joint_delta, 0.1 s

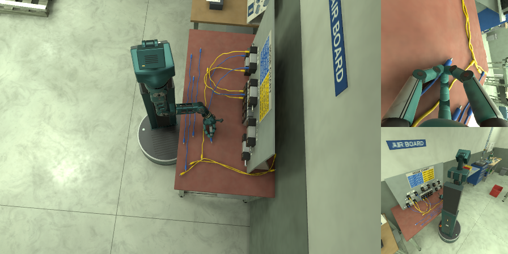R joints -86 -5 84 -33 -47 149, 262 309 21, 79 -5 -62, 25 -88 39, 0, tips 0 -9 154, 5 3 153, -9 5 154. Torso joints 801. Base. Camera 805 -21 2122, -29 9 -95, 22 98 3

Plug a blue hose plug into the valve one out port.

R500497517507489490500t500511495i492495495m512493493 B500500500
